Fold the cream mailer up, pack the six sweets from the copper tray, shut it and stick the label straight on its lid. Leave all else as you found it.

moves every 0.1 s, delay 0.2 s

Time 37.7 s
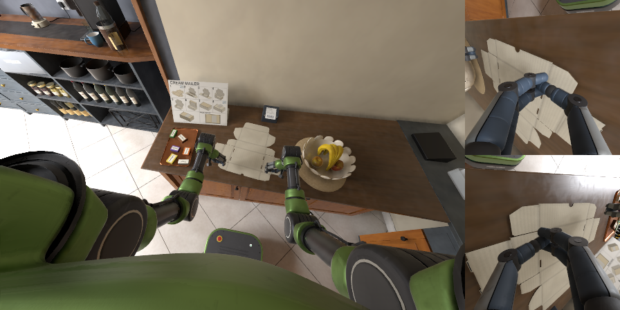C559 R553717354443582511420442515000t500503641i512501644m488501644e560650265 L485718367557582490420558514000t500498641i512500644m488500644e452650285

hold
R512502513505505498500 L501501515507497500500
R523504526510509495500 L501502531514494500500
R534506538514513493500 L500503544520492500500
R537506542515515493500 L500504549523491500500
R538506542516516492500 L499504550523491500500
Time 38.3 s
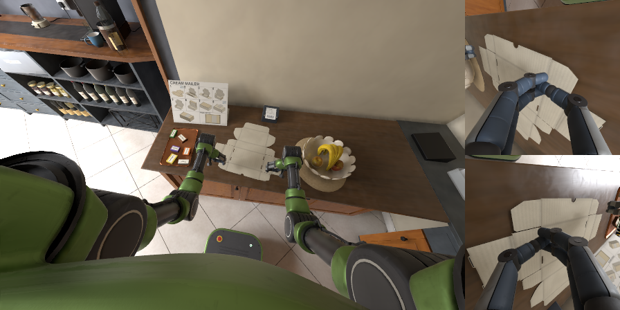C559 R556718357445582516419443516000t500503641i512501644m488501644e560650266 L485719371557582496419557516000t500498641i512500644m488500644e453650286

R537506541516516492500 L500504550524490499500
R538506541516516492500 L499503550524490499500
R538507540516515492500 L499503550524490500500
R536509537515514493500 L499503551524490500500
R531513531513512494500 L499504551523490500500
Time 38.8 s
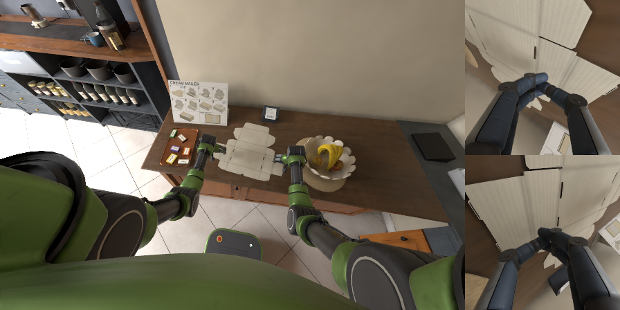C559 R571721374459581543418447521000t500503641i512501644m488501644e563647271 L485721391556578528417551522000t500498641i512500644m488500644e453648289

R522518522509509496500 L500507549522491500500
R512522512 L500511544520492500500
R505517504 L500517531515495500500
R501509498 L500520514
R496503484500499499500 L496517489504498500500
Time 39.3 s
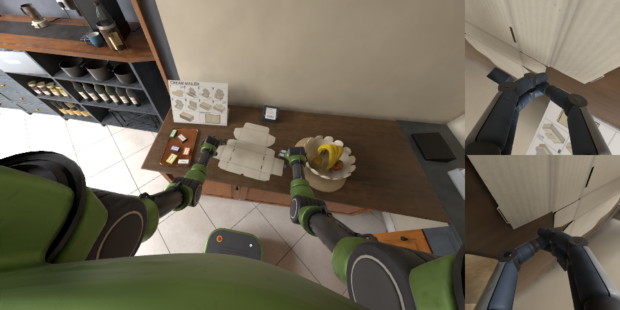C559 R582727387473575560418450526000t500503641i512501644m488501644e565643279 L484723412550565556414544526000t500498641i512500644m488500644e456644298

R493501470500498499500t500518488i500484491m500484491 L491510467501498500500
R490501460500497500500t500515491i500487493m500487493 L487504451500497500500
R490501457500497500500t500512493i500489495m500489495 L485502443500496500500
R490501457500496500500t500512493i500489495 L485502441500496500500
R490501457500496500500t500509495i500492496m500492496 L486502441500495500500
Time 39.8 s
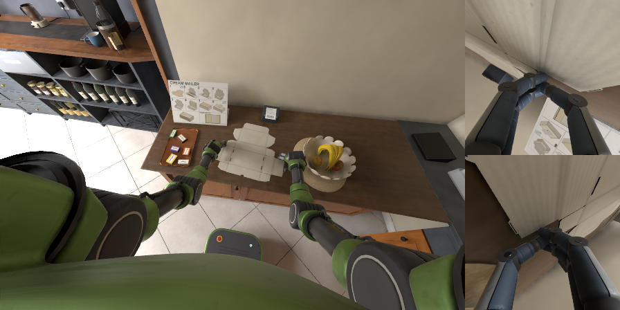C559 R581729381473575560417450524000t500503641i512502644m488501644e564647272 L482728410548560563413542526000t500498641i512500644m488500644e455645295

R489502456500495500500t500506497i500494497m500494497 L487502441499496500500
R489502456499495500500t500503499i500496499m500496499 L487502440499496500500
R489501457499495500500t500500501i500499500m500499500 L487502441499496500500
R490501458499496500500t500499501i500499500m500499500 L487502444500496500500
R491501463500496500500 L488502451500496500500
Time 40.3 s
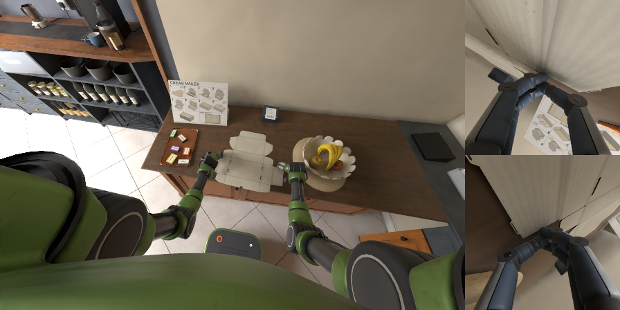C559 R577729364469575559416450519000t500501642i512503645m488503646e560653252 L476728386544560566412542520000t500498641i512500644m488500644e449654264

R492501469t500499500 L490502460
R494501479t500500499i500498499m500498499 L493502473
Rt500501499i500497498m500497498 L496502485499499501500
Rt500504499i500495498m500495498
R499501498499499500500t500504499i500494498m500495498
